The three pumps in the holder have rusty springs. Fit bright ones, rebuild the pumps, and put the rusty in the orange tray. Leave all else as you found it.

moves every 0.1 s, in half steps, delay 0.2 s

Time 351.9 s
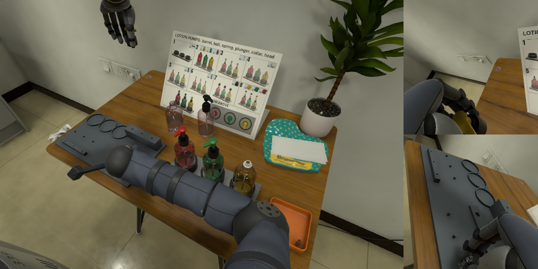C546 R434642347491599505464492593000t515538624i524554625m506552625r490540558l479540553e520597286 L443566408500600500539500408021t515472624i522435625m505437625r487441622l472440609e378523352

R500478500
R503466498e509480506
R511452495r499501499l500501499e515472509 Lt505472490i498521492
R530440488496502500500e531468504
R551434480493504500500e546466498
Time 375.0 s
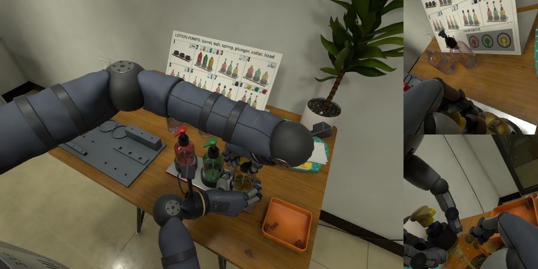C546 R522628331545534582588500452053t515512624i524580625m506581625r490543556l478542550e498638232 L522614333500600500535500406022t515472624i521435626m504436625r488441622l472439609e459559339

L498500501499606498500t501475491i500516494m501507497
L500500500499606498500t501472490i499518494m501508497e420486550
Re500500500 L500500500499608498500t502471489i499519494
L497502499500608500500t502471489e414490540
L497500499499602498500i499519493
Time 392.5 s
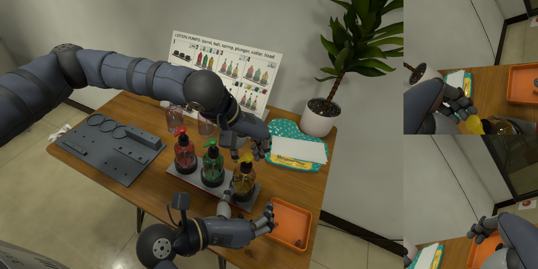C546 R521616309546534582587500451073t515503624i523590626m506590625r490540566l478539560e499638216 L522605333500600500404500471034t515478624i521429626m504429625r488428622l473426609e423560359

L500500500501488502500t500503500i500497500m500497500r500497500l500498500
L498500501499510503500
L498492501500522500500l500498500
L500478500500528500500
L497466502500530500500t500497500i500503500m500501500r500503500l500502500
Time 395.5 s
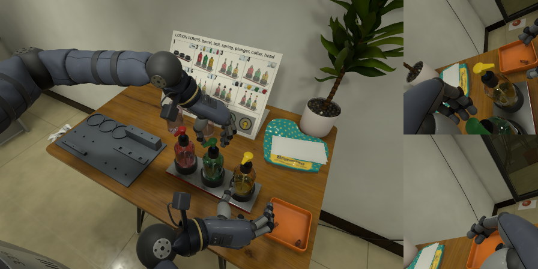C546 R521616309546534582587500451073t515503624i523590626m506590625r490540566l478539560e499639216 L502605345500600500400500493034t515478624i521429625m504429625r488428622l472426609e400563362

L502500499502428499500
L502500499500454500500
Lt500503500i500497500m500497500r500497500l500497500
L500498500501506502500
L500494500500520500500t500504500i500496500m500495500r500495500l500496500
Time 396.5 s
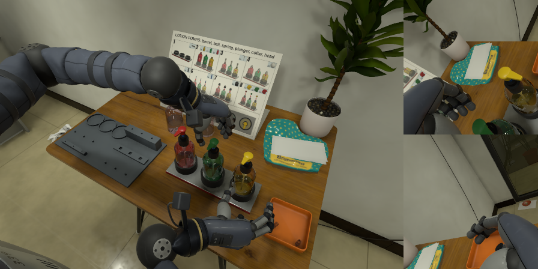C546 R521616309546534582587500451073t515503624i523590626m506590625r490540566l478539560e499639216 L501600345500600500410500457051t515486624i521420625m504420625r488420622l472417609e404561362

L445438506
L432442507
L430448506
L448462504
L469476503
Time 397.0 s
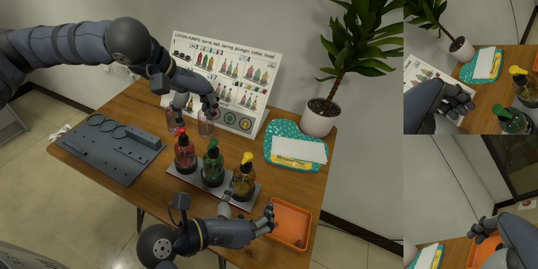C546 R521616309546534582587500451073t515503624i523590626m506590625r490540566l478539560e499638216 L489584346500600500409501459052t515487624i521420625m504420625r488419622l472417609e393553362

L487490501
hold
hold
hold
hold
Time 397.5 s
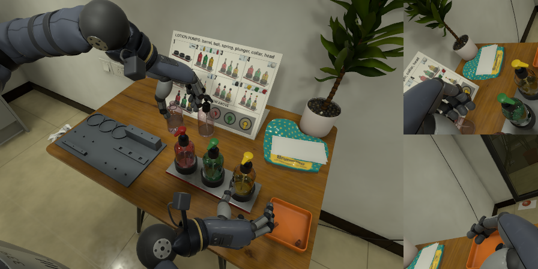C546 R521616309546534582587500451073t515503624i523590626m506590625r490540566l478539560e499638216 L483580347500600500409500459052t515487624i521420625m504420625r488419622l472417609e385551361

hold
hold
hold
hold
hold
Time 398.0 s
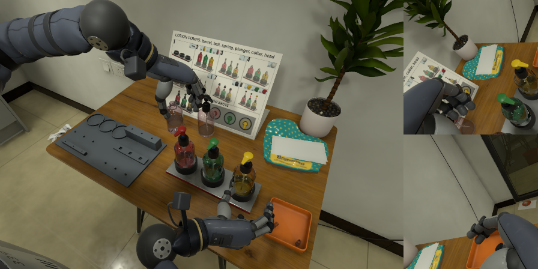C546 R521616309546534582587500451073t515503624i523590626m506590625r490540566l478539560e499638216 L483580347500600500409500459052t515487624i521420625m504420625r488419622l472417609e386551361

done
